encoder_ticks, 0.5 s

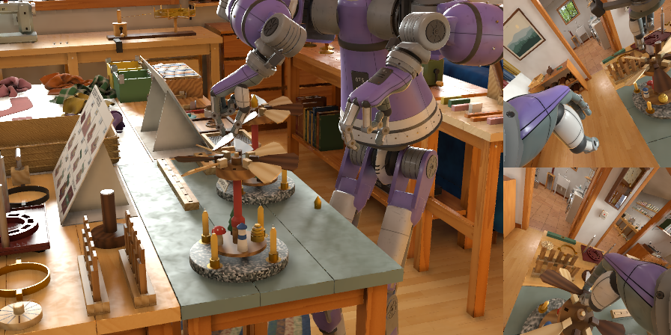R joints 119 -5 -105 63 72 -101 124, 574 30 308, 6 0 -100, 53 -85 3, 0, tips 15 37 124, 17 57 125, 7 45 63, -10 43 56. L joints 104 75 -78 103 84 -59 10, 517 324 327, 1 -1 -100, -94 34 -2, 44, tips 15 -17 124, 23 -76 125, 7 -76 125, -10 -40 66. Torso joints 482. Base. Camera 1581 1000 701, -70 -63 -32, -67 75 -2
3402,1992,858,2765,2868,901,3456,0,15,37,124,17,57,125,7,45,63,-10,43,56,3226,2898,1161,3222,3007,1377,2161,44,15,-17,124,23,-76,125,7,-76,125,-10,-40,66,482,0,0,2048

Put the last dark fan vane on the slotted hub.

3301,1962,931,2711,2732,890,3432,0,21,62,112,21,31,113,7,45,62,-10,43,56,3227,2899,1162,3223,3008,1377,2160,44,15,-17,124,23,-76,125,7,-76,125,-10,-40,65,482,0,0,2048
